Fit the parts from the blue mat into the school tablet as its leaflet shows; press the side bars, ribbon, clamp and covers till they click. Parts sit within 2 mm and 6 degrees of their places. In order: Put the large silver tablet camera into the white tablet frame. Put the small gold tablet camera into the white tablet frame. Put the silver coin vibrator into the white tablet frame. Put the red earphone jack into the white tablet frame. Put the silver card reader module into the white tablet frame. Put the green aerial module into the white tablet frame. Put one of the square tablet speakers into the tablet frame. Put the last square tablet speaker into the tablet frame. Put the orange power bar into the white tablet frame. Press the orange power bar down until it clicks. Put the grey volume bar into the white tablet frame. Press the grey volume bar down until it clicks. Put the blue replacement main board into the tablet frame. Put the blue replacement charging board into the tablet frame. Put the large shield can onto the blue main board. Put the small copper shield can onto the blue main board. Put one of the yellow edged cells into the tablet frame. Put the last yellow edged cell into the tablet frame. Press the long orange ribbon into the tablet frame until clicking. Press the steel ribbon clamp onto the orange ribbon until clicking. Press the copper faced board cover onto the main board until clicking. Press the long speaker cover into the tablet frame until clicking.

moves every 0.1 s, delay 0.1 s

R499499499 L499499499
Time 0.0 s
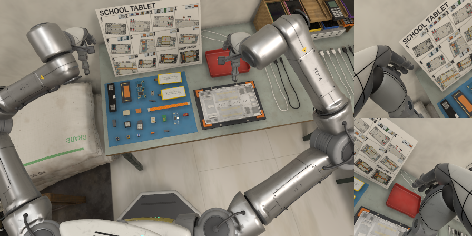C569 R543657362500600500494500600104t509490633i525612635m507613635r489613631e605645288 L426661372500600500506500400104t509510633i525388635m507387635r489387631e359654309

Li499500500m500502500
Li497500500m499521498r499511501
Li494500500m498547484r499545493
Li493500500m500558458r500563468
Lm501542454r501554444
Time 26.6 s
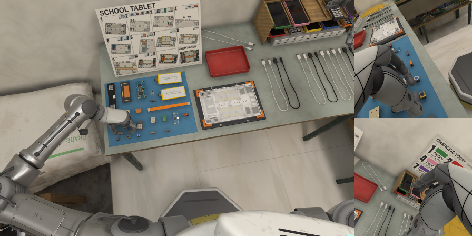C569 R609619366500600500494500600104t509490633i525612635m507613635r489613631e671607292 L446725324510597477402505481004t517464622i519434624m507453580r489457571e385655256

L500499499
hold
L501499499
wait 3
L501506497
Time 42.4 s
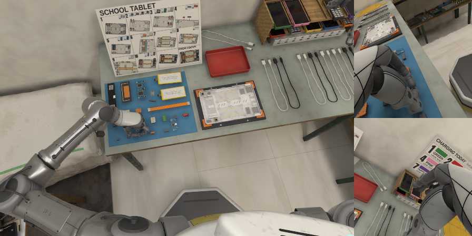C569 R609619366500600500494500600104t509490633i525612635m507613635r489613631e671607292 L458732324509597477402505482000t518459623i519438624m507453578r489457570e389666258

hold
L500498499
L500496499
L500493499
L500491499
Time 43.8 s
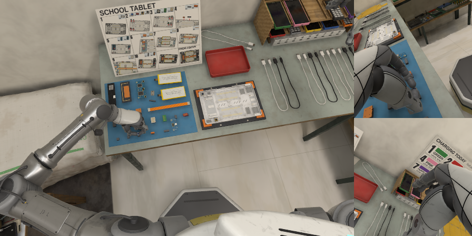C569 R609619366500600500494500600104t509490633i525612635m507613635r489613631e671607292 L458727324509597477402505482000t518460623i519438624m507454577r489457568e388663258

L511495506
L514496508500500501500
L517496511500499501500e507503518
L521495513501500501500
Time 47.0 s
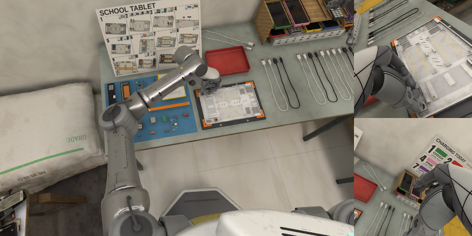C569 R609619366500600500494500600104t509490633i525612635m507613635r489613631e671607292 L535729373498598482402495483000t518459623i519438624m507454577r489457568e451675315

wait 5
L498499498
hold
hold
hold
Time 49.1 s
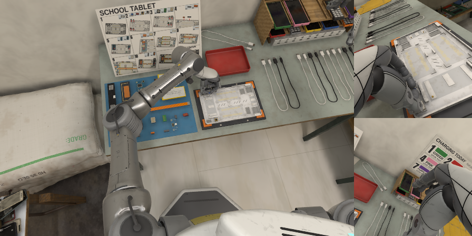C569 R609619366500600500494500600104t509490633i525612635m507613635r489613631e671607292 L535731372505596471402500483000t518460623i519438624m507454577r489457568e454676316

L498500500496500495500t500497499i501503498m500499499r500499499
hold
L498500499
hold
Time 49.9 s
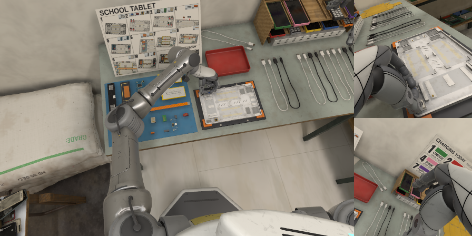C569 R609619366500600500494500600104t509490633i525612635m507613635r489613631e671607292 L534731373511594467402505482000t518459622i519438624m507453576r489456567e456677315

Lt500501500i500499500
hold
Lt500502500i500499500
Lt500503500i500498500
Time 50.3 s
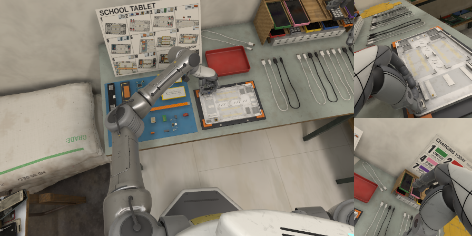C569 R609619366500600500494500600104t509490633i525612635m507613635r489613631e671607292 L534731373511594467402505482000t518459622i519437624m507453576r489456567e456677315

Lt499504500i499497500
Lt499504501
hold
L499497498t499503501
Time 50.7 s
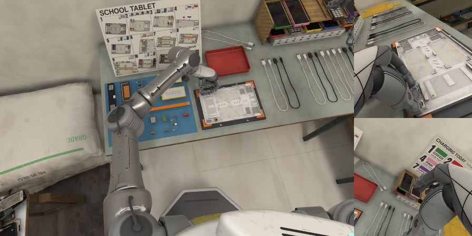C569 R609619366500600500494500600104t509490633i525612635m507613635r489613631e671607292 L534731373511594467402505482001t518461622i519435624m507453576r489456567e456677315

L499495499i500501500
L499492500
L499489500m500500502r500501502e501492504
L497488502t500499500r500501503e501490505
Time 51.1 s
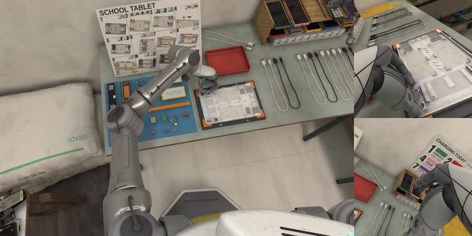C569 R609619366500600500494500600104t509490633i525612635m507613635r489613631e671607292 L534729373511594467402505482004t517464622i519435624m507453576r489456567e455677316

L496489504m500500502
L497492503m500500502r500500502
L499495500m500500502
Lm500500502
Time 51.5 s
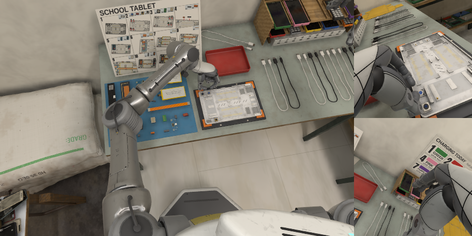C569 R609619366500600500494500600104t509490633i525612635m507613635r489613631e671607292 L533725375511594467402505482003t517463622i519435624m507453578r489457571e455673317

hold
Lm500500501
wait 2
L493496492501499500500t500502500i500498500
L485492484502498500500t499505500i499495500
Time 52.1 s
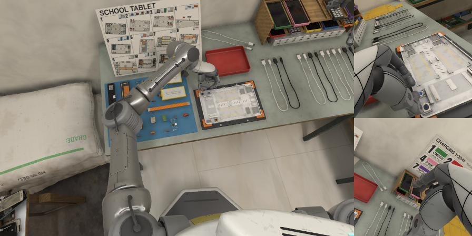C569 R609619366500600500494500600104t509490633i525612635m507613635r489613631e671607292 L533725374511594467402505482002t517463622i519435624m507453580r489456571e454673317

L475491475502498500500t499505500
L468492467503498500500
L464495462503497501500
L463498461503497501500
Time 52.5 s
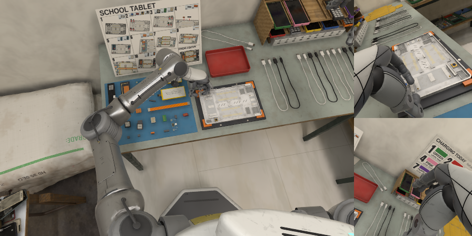C569 R609619366500600500494500600104t509490633i525612635m507613635r489613631e671607292 L522722363511595472402505479010t517468622i518430624m507453580r489456571e437676309

L468501466503497500500
L475504472502498500500
L483507481501499501500
L490507489501499501500
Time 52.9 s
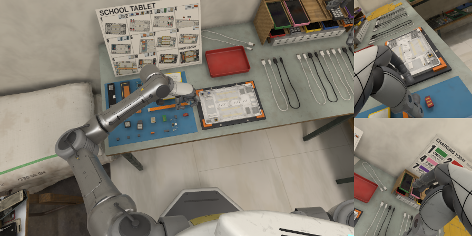C569 R609619366500600500494500600104t509490633i525612635m507613635r489613631e671607291 L509723350511597478403505475010t517468622i518430624m507453580r489456571e419678295

L496504495
L499501498
L499500499
hold
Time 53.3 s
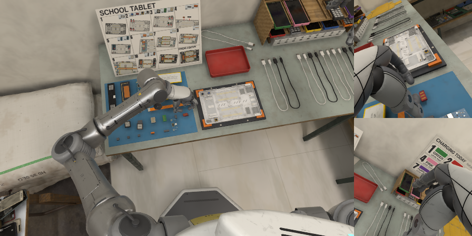C569 R609619366500600500494500600104t509490633i525612635m507613635r489613631e671607292 L507725349511597478403505475010t517468622i518430624m507453580r489456571e416679292

hold
L500506496
L500512494
L500513494
L500511496
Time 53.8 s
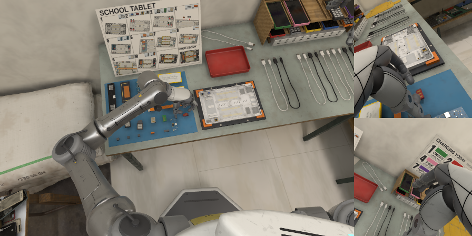C569 R609619366500600500494500600104t509490633i525612635m507613635r489613631e671607292 L507728347511597478403505475010t517468622i518430624m507453580r489456571e416680291

L500508498
L500505499
hold
hold
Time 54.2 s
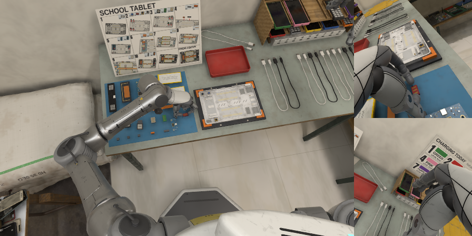C569 R609619366500600500494500600104t509490633i525612635m507613635r489613631e671607292 L507732347511597478403505475010t517468622i518430624m507453580r489456571e417682290

Lt500498500i500502500
Lt501495500i501505500
Lt501495500i501505500
Lt501495500i501505500
Lt501495500
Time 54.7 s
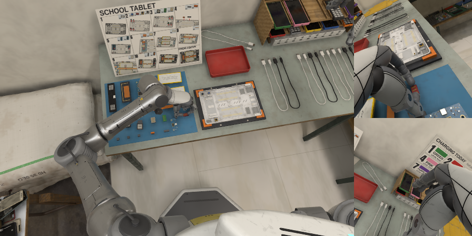C569 R609619366500600500494500600104t509490633i525612635m507613635r489613631e671607292 L508732347511597478403505475004t517464623i519434624m507453580r489456571e417682290

Lt500497499i500503499
Lt501494497i501506497m500500497r500500497
Lt501495497
Lt501493498i501507497m500500496r500500497
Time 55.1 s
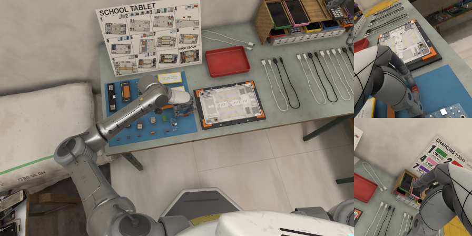C569 R609619366500600500494500600104t509490633i525612635m507613635r489613631e671607292 L507732347511597478403505475004t517464623i519434624m507453579r489456570e417682290

Lt501493498m500500497r500500497
hold
Lm500500497r500499497
hold
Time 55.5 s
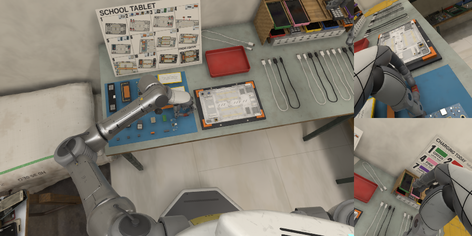C569 R609619366500600500494500600104t509490633i525612635m507613635r489613631e671607292 L508732347511597478403505475004t517464623i519435624m507453575r489456566e417682290

Lm500500497r500499497
L499498499
L499496499m500499497r500499498
L500493499
L500490499t501494498i501505498m500499499
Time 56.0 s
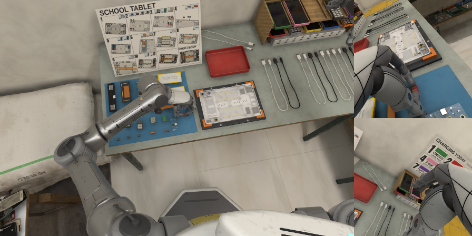C569 R609619366500600500494500600104t509490633i525612635m507613635r489613631e671607292 L507731347511597478403505475004t517464623i519435624m507453571r489455562e417682290

L500490499t501495498m500500502r500500501
L500491499r500501502
L499494499i500505498m500501503
L499497499r500501502
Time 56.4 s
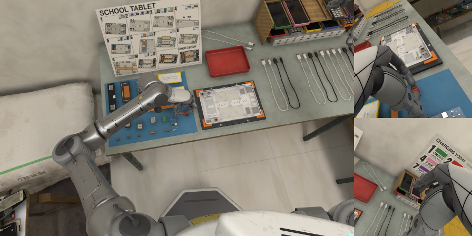C569 R609619366500600500494500600104t509490633i525612635m507613635r489613631e671607292 L508727347511597478403505475004t517464623i519434624m507452571r489455563e416680291

hold
hold
hold
L505495498498501501500e503495508
L513491496497501502500
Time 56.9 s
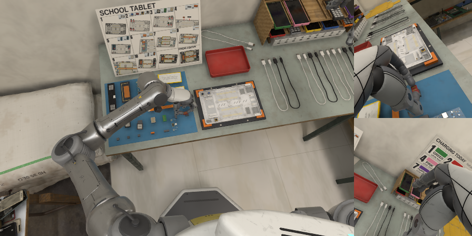C569 R609619366500600500494500600104t509490633i525612635m507613635r489613631e671607292 L507727347511597478403505475004t517464623i518434624m507453573r489456565e416680291

L523490494496501503500
L531492491495502505500
L536494489494502505500
L538498488494502505500
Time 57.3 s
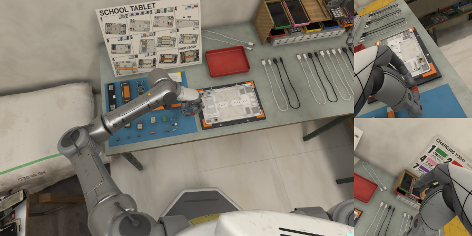C569 R609619366500600500494500600104t509490633i525612635m507613635r489613631e671607292 L517724344505596472403498477004t517464623i518434624m507453573r489456565e422678298

L533503490495502505500
L526507493495502505500
L516509495496502503500
L507509497498501501500
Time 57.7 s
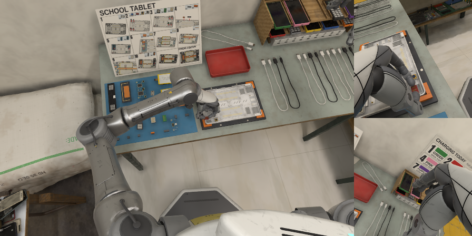C569 R609619366500600500494500600104t509490633i525612635m507613635r489613631e671607292 L531725339496593463403488480004t517464623i518434624m507453573r489456565e435679306

L501507498
L499503499
L500500499501500500500
hold
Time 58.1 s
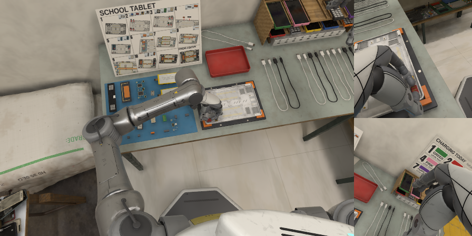C569 R609619366500600500494500600104t509490633i525612635m507613635r489613631e671607292 L533728339495592462403487481004t517464623i518434624m507453573r489456565e437680307

hold
hold
hold
L499501499497499499500
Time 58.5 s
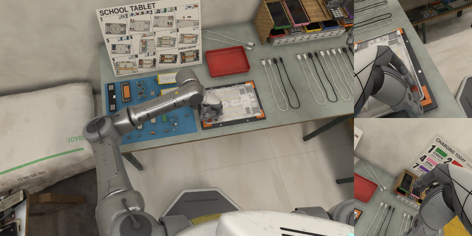C569 R609619366500600500494500600104t509490633i525612635m507613635r489613631e671607292 L533728339495592462403487482004t517464623i518434624m507453573r489456565e438680307

L499503499495498499500
L499503499497498499500
L499503499
L499503498
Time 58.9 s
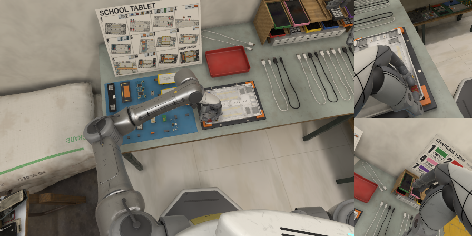C569 R609619366500600500494500600104t509490633i525612635m507613635r489613631e671607292 L533729339497591458403487480004t517464623i518434624m507453573r489456565e438681307

L500501499
L500500500
L501500501
L500499500503500500500
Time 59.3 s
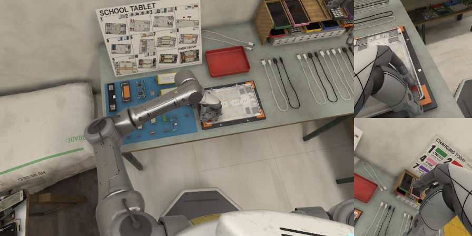C569 R609619366500600500494500600104t509490633i525612635m507613635r489613631e671607292 L533730339497591458403487480004t517464623i518434624m507453573r489456565e438681306

L500499498506500499500
L499499497507501499500
L499500497507501499500
L499500498
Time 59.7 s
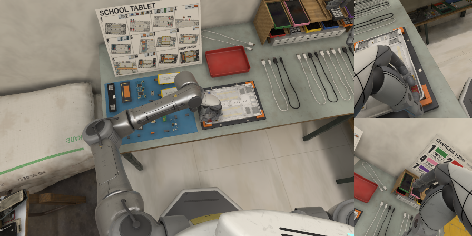C569 R609619366500600500494500600104t509490633i525612635m507613635r489613631e671607292 L533730339497594465403490480004t517464623i518435624m507453573r489456565e437682305

hold
hold
Lt500496499i501504498
Lt500499500i500501500
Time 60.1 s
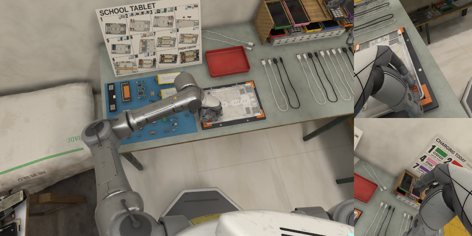C569 R609619366500600500494500600104t509490633i525612635m507613635r489613631e671607292 L533730339498594467403490480004t517464623i518435624m507453573r489456565e436682305

Lt500501500i500499500
hold
Lt500502500i500498500
Lt500503500i500497500m500500502r500500502
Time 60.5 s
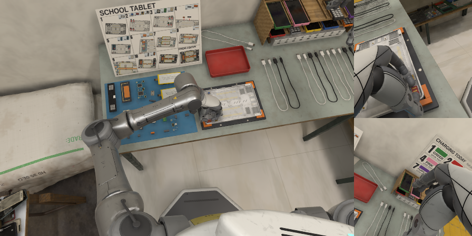C569 R609619366500600500494500600104t509490633i525612635m507613635r489613631e671607292 L533730339498594467403490480005t517465623i518434624m507453573r489456565e436682305

Lm500500504r500501504
Lt500501500m500500505r500501505
Lm500500504
L499498498m500500503r500500502
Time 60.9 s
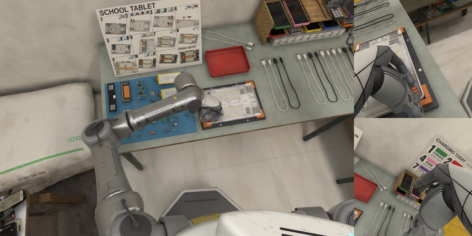C569 R609619366500600500494500600104t509490633i525612635m507613635r489613631e671607292 L533730339498594467403490480009t517467623i518431624m507453578r489457569e436682305

L499495499r500500501
L499492500
L499490500r500500501
L497489502
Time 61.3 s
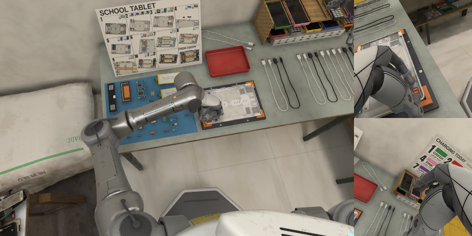C569 R609619366500600500494500600104t509490633i525612635m507613635r489613631e671607292 L533728339498595467403490480009t517467623i518431624m507453580r489457571e436682305

L495489504
L496492502
L498495500
hold
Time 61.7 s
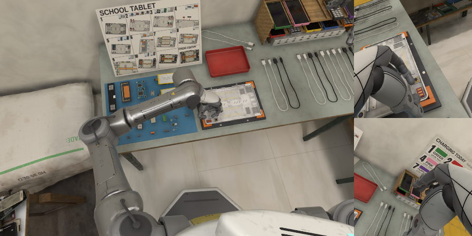C569 R609619366500600500494500600104t509490633i525612635m507613635r489613631e671607292 L532725340498594467403490479009t517467623i518431624m507453580r489457571e435679306

hold
hold
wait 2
L491497499501500499500t500501499i500499499
L480494499
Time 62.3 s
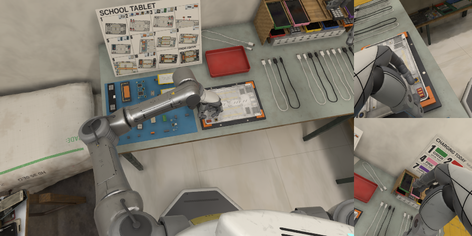C569 R609619366500600500494500600104t509490633i525612635m507613635r489613631e671607292 L532724341498595467403491480009t517467623i518431624m507453580r489457571e435679306

L466494499502501498500t500501500
L455495499503502497500
L448496499502501497500
L445497499501501497500
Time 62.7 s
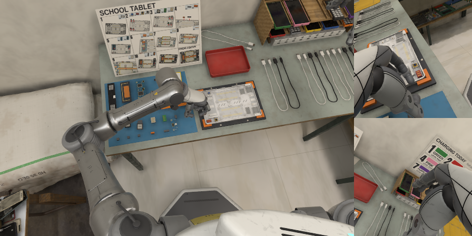C569 R609619366500600500494500600104t509490633i525612635m507613635r489613631e671607292 L516722341501596471402495481010t517468622i518430623m507453580r489457571e424677300

L445499499502502497500
L445500500502502497500
L446501500502501498500
L449502500501501498500
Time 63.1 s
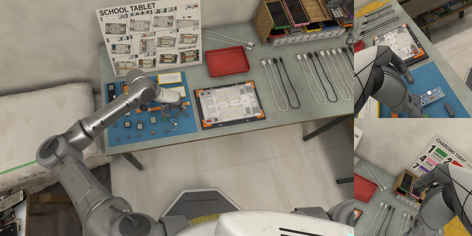C569 R609619366500600500494500600104t509490633i525612635m507613635r489613631e671607292 L492722342505597474402500483010t517469622i518430623m507453580r489457571e409673288

L456504499501501497500
L465505499502501497500e489494487
L476506499501501499500
L487506499500501500500
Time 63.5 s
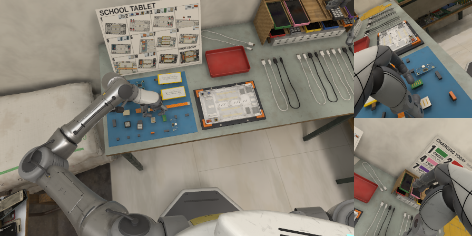C569 R609619366500600500494500600104t509490633i525612635m507613635r489613631e671607292 L474724342509597477401505484010t517469622i518430623m507453580r489457571e400670279

L494504499
hold
hold
hold
hold
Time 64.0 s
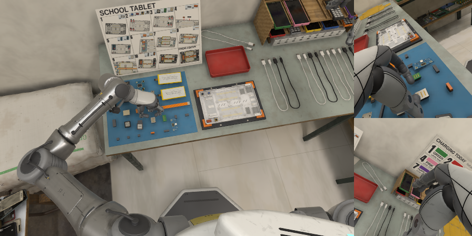C569 R609619366500600500494500600104t509490633i525612635m507613635r489613631e671607292 L472725342509597476401505485010t517469622i518430623m507453580r489457571e400669278

hold
hold
L501499500
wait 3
L501506497
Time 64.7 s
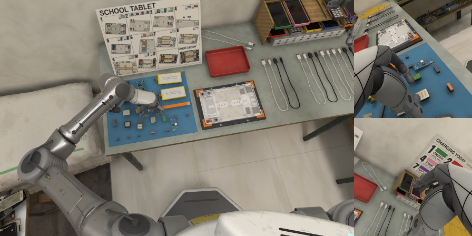C569 R609619366500600500494500600104t509490633i525612635m507613635r489613631e671607292 L472725343508597476401505485010t517469622i518430623m507453580r489457571e400670278

L502512494501499500500
L501513494
L500511496500499500500
L501509498
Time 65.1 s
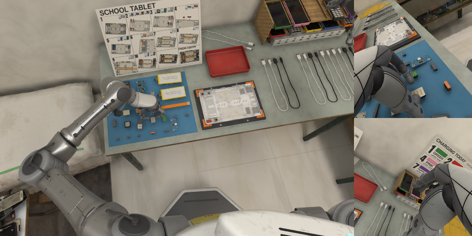C569 R609619366500600500494500600104t509490633i525612635m507613635r489613631e671607292 L473730341509597477401505484010t517469622i518430623m507453580r489457571e400672277

L500506499
L500502499
hold
Lt500498500i499501501
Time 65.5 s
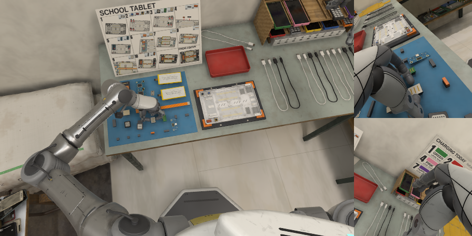C569 R609619366500600500494500600104t509490633i525612635m507613635r489613631e671607292 L473733341509597477402505483010t517469622i518430623m507453580r489457571e400673276

Lt501495500i500504501
Lt501495500i500505500
Lt501495500i501506500
Lt500499499i500502499
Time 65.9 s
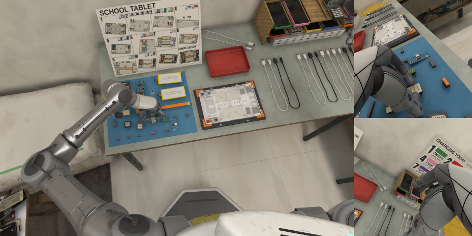C569 R609619366500600500494500600104t509490633i525612635m507613635r489613631e671607292 L473733341509597477402505483005t517465623i518434624m507453580r489457571e400673276

Lt500496499i500504498m500500499r500500499
Lt501495498i501505497m500500497r500500497
Lm500500496
Lt501494498r500500497
Lm500500497r500500497
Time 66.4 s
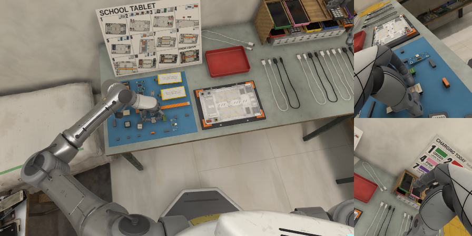C569 R609619366500600500494500600104t509490633i525612635m507613635r489613631e671607292 L473732341509597477402505483004t517464622i519435624m507453576r489457569e400673276

Lt500494498m500500497r500500497
hold
L500498499m500500497r500499497
L500496499
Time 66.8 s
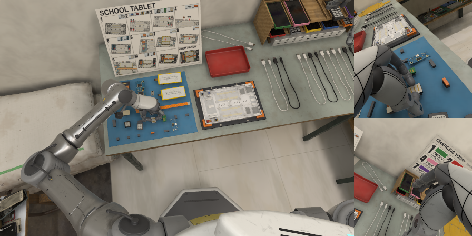C569 R609619366500600500494500600104t509490633i525612635m507613635r489613631e671607292 L473732341509597477402505483004t517464622i519434624m507453573r489457565e400673276

L500493499
L500490499m500499498r500499498
L500489499t500495499i500504499
L500491499t500497499i500503499m500499500r500499500
